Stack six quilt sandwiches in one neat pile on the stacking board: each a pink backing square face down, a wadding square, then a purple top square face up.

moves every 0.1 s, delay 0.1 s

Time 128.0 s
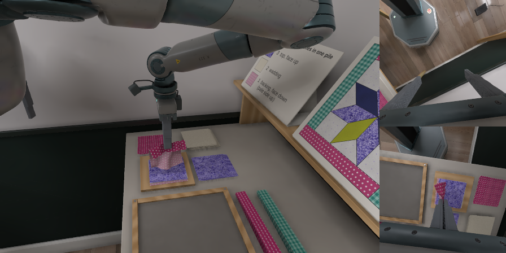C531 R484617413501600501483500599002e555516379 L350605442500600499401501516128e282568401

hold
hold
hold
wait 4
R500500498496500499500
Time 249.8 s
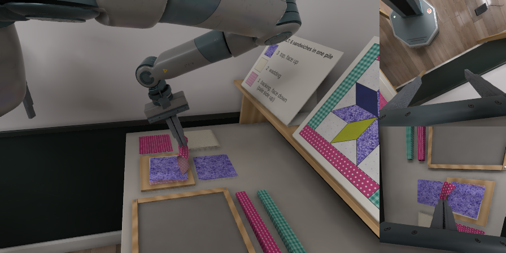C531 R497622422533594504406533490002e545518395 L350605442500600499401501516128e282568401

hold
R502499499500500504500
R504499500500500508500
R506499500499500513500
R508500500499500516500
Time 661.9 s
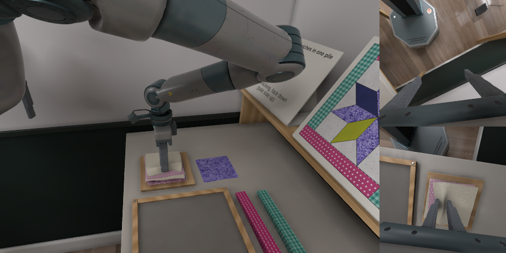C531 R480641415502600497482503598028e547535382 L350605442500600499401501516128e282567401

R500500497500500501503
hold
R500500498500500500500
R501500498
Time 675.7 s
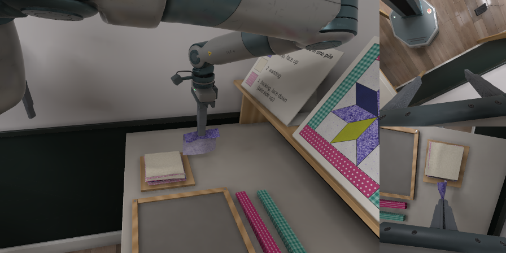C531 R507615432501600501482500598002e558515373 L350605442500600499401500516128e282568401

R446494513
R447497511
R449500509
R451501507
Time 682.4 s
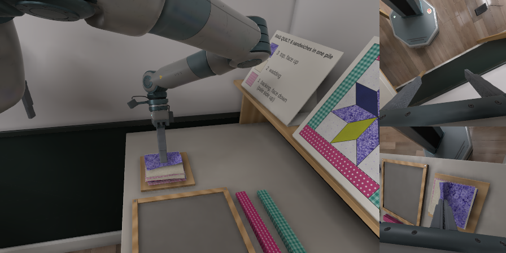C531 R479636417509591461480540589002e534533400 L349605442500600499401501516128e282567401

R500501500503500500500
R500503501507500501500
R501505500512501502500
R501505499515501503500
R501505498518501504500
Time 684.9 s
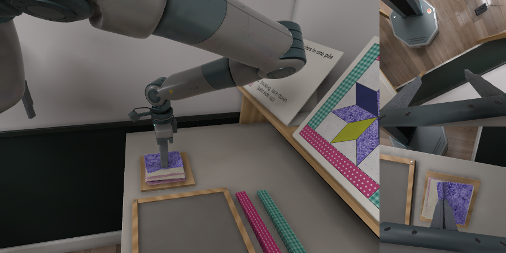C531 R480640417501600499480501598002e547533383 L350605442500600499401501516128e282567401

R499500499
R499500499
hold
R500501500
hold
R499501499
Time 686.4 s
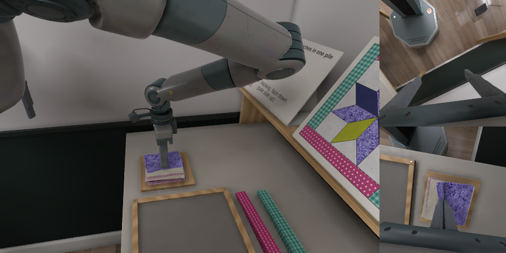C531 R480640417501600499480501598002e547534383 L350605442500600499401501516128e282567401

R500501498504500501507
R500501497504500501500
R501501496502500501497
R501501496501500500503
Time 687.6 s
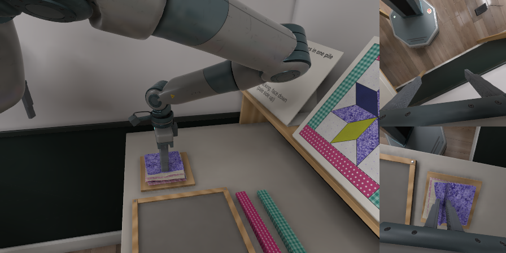C531 R480641416500600503480497598018e548534380 L350605442500600499401501516128e282567401

hold
R500500498499500500504
R500500497499500500507
R500500497
R500500497499500500504
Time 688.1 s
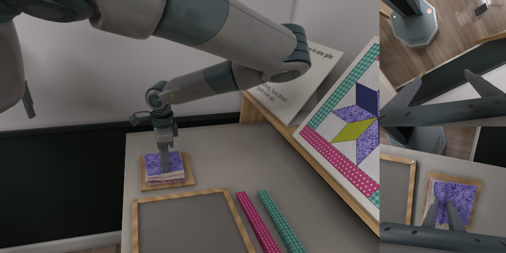C531 R480641415500600502480498598024e548534380 L350605442500600499401501516128e282567401

R500500496
R500500496500500500503
R500500495
R501500496500500500504
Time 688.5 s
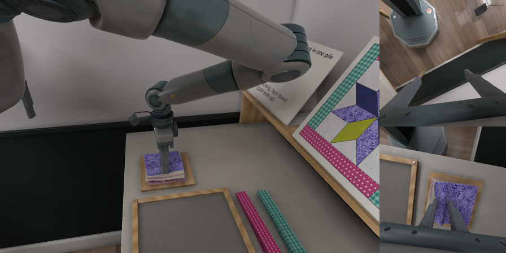C531 R480641414500600502480499598031e548534380 L350605442500600499401501516128e282567401

R501500496
R501500497
hold
hold
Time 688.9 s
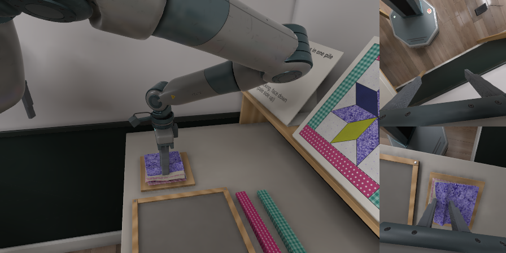C531 R480641413500600502480499598035e549534379 L350605442500600499401501516128e282567401

hold
R500497499
R501494499
R502491500
R505489502500500499506
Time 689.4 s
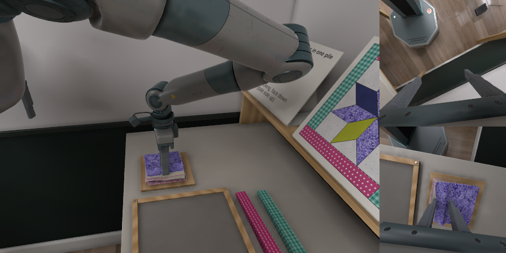C531 R480640413500600501480499598035e549534379 L350605442500600499401501516128e282567401

R511489508498501499500
R517492514496502499504
R520497517496503499500
R520501516496502499500
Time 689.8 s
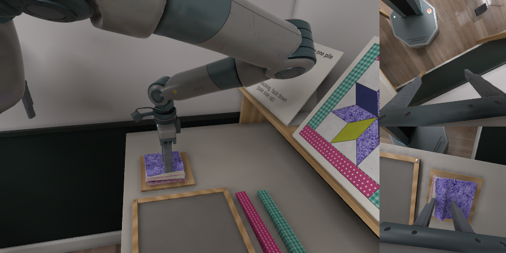C531 R484637416501600499481501598045e550531380 L350604442500600499401501516128e282567401

R514504510
R508506505
hold
hold
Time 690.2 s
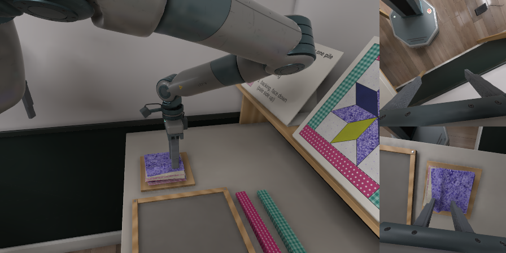C531 R488639420501600496482504598045e550530381 L350605442500600499401501516128e282567401

hold
R500500499
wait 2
R500500500
R500502500
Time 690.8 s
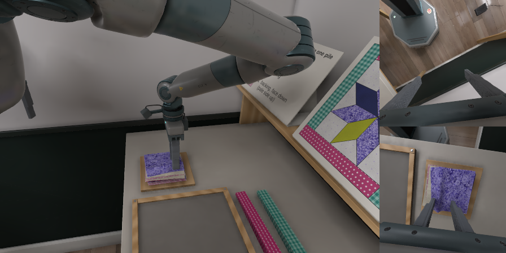C531 R489639420502600496482504598045e550531380 L350605442500600499401501516128e282567401

R499503500
R499503499
R499502499
R500501499501500500503
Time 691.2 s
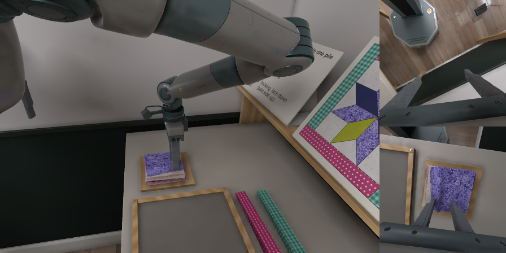C531 R488640420502600496482504598045e549531381 L350605442500600499401501516128e282567401

hold
R500500498501500500504
R500500497
R500500496500500500503
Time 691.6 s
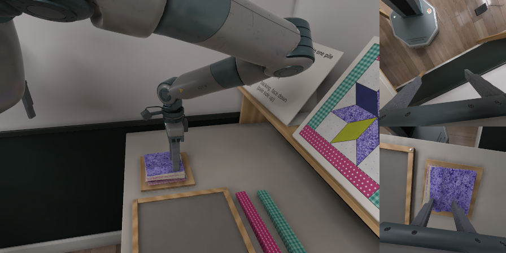C531 R489641420502600497482503598052e550531380 L350605442500600499401501516128e282567401

R500499496
R500499496500500500503
hold
R500500497501500500500
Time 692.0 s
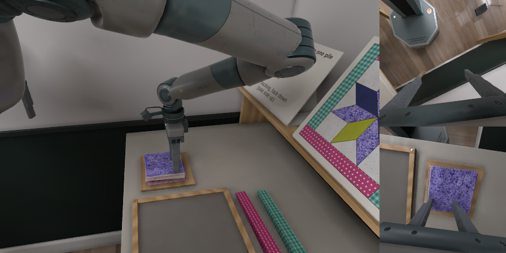C531 R489640419502600497482503598058e550531380 L350605442500600499401501516128e282567401

hold
hold
hold
hold
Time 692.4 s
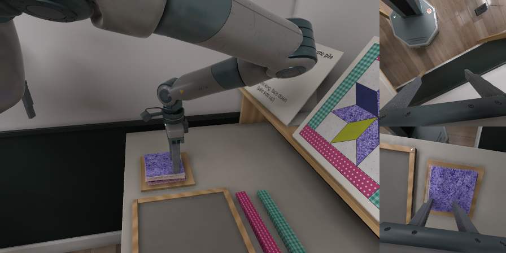C531 R489641418502600498482502598058e550531379 L350605442500600499401501516128e282567401

R499497499
R499494498
R497491498
R492489497
R478490496e492500513
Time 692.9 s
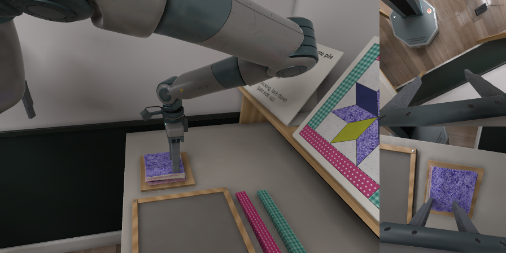C531 R488639418502600498482502598058e550531379 L350605442500600499401501516128e282567401

R465493494
R453497492499500500500
R450501491
R460505493
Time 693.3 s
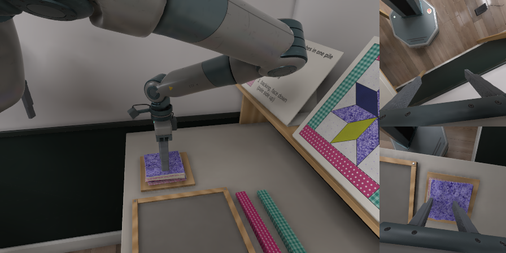C531 R476637416502600497482503598058e545534385 L350605442500600499401500516128e282567401

R474507495
R487506497
hold
hold
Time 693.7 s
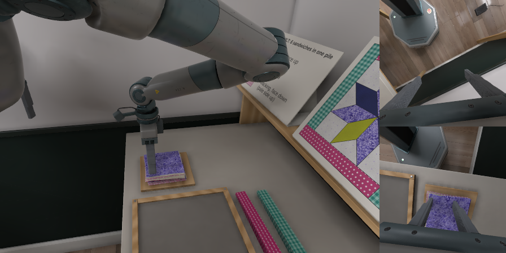C531 R469639415502600497482503598058e541538389 L349605442500600499401501516128e282567401

R500500499
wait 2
R500501500
R500502501
R500503501
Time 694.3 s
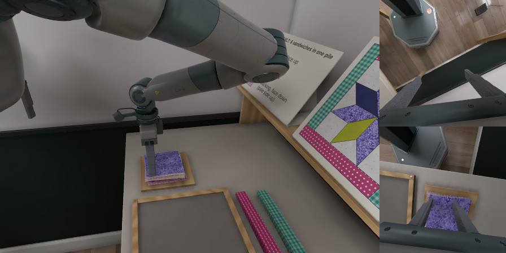C531 R469640415502600497482503598058e541538389 L349605442500600499401501516128e282567401

R500503500
R500502500
R500501499501500500503
hold
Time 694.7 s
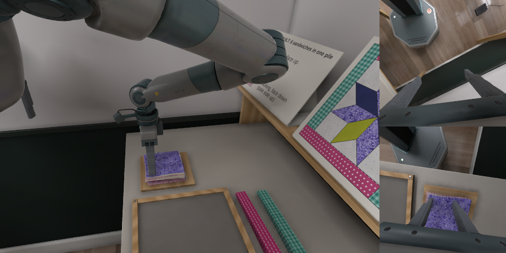C531 R469641415502600497482503598060e541538389 L349605442500600499401501516128e282567401

R500499497501500500504
hold
R501499496
hold
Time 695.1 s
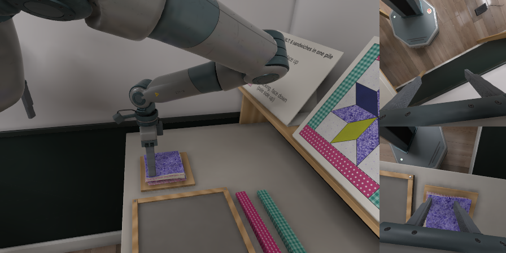C531 R469641415502600498482502598064e541538388 L349605442500600499401501516128e282567401

hold
hold
hold
R500497499
R500495499
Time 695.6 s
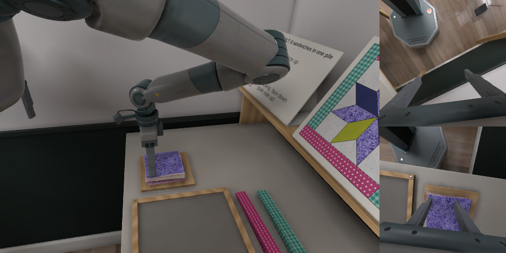C531 R469640414502600498482502598064e541538388 L349605442500600499401501516128e282567401

R502492500
R507490502500500501493
R523490507500500501495
R539491511
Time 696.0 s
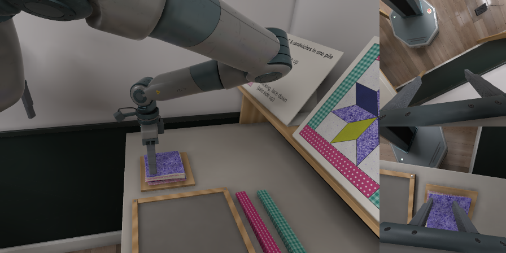C531 R471638415501600498482502598058e543536387 L349605442500600499401501516128e282567401

R551496511e523477480
R553500509499500500500
R542504506
R527507504
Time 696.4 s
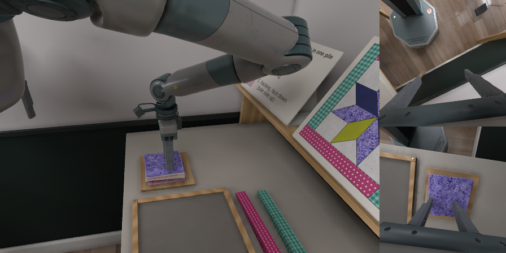C531 R487638419501600497482503598059e550530380 L350604442500600499401501516128e282567401

R513507502
R504506500
R501505499
R499504499
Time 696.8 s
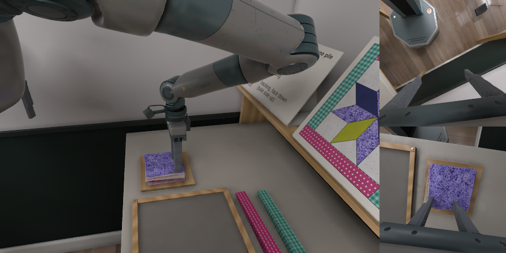C531 R490640419501600497482503598059e551530379 L350605442500600499401501516128e282567401

hold
R499501499501500500503
hold
R500500498501500500504
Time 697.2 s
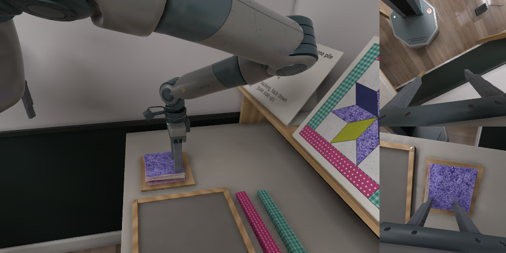C531 R490641419501600498482503598062e550530379 L350605442500600499401501516128e282567401

R500500497
hold
R500499497
hold
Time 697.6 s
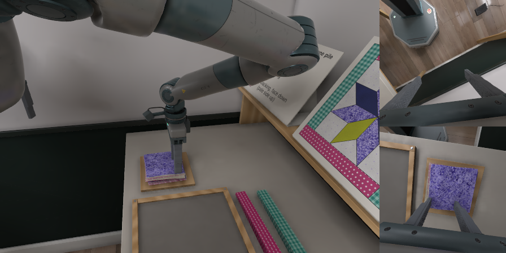C531 R490641419501600498482502598066e551530379 L350605442500600499401501516128e282567401

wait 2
R500498499
R499496499
R499491499
R499487499500500500519
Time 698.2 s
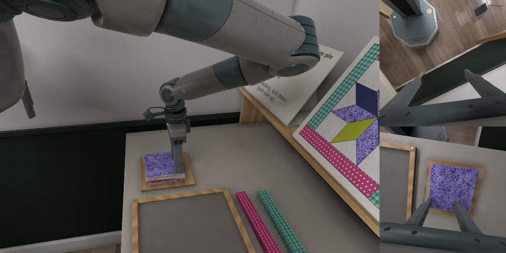C531 R490640419501600498482502598066e551530378 L350605442500600499401501516128e282567401

R500482499
R499478499501500500538
R498474500
R498471500502500500518
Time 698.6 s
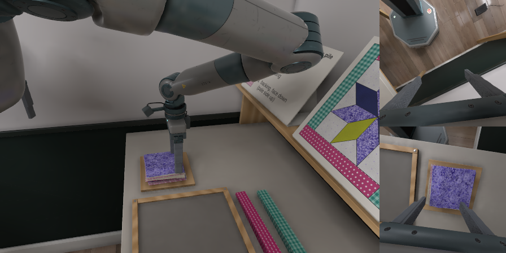C531 R490635419501600499482502598110e553527377 L350605442500600499401501516128e282567401

R497471499
R497473499
R498481499501500500500
R498489499
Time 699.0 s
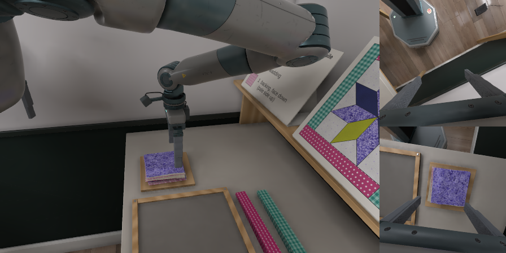C531 R489626419501600500482500598128e554523376 L350605442500600499401501516128e282567401

hold
hold
hold
hold
R501485491
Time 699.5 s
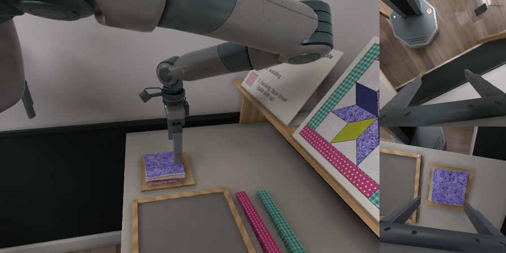C531 R489624419501600501482499598128e555523376 L350605442500600499401501516128e282567401

R504471482e511483487
R507455473
R509446467
R510441465
